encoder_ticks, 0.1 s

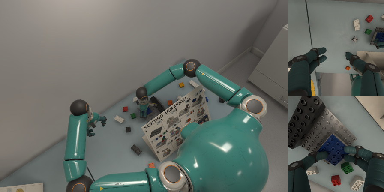R joints 112 20 -104 74 -74 63 120, 483 62 836, 1 0 -100, -67 74 0, 37, tips 0 -28 129, 12 26 130, -12 26 130. L joints 102 89 -71 99 -74 97 -56, 463 365 1064, 0 0 -100, -1 -100 0, 49, tips 0 34 145, 12 -32 146, -12 -32 146. Torso joints 456. Base. Camera 4 304 1932, 46 -24 -86, -59 -80 -9
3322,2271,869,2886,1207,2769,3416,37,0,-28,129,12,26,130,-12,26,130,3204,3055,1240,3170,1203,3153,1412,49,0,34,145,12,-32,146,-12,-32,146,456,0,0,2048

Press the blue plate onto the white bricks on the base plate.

3309,2262,864,2871,1204,2764,3408,22,0,-18,125,12,18,128,-12,19,129,3205,3054,1241,3165,1203,3154,1410,50,0,34,145,12,-33,146,-12,-33,146,455,0,0,2048
